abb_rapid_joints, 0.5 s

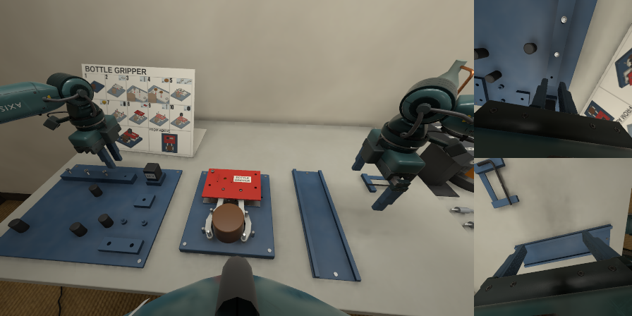R joints 94 69 -89 115 -87 93 -39, 400 -310 937, 0 0 -100, -100 9 0, 110. L joints 102 57 -107 85 -83 83 -69, 508 358 912, 0 0 -100, 99 -11 0, 22. Torso joints 344. Base. Head 0 42. Camera 113 0 1279, 74 0 -67, 0 -100 0
T_ROB_R: MoveAbsJ [93.8,69.3,-89.5,115.1,-87.0,93.1,-38.8], vmax, fine, tool0;
T_ROB_R: g_MoveTo 110.0;
T_ROB_L: MoveAbsJ [102.0,56.5,-107.3,85.3,-82.8,83.4,-69.2], vmax, fine, tool0;
T_ROB_L: g_MoveTo 21.6;
Set_torso [343.9];
Set_base [0.0,0.0,0.0];
Set_head [0.1,42.0];

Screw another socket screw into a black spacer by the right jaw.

T_ROB_R: MoveAbsJ [93.6,69.3,-89.6,115.1,-87.1,93.0,-38.8], vmax, fine, tool0;
T_ROB_L: MoveAbsJ [100.4,59.0,-110.1,79.6,-82.8,80.2,-45.5], vmax, fine, tool0;
Set_torso [345.0];
Set_base [0.1,0.0,0.0];
Set_head [-0.1,42.0];
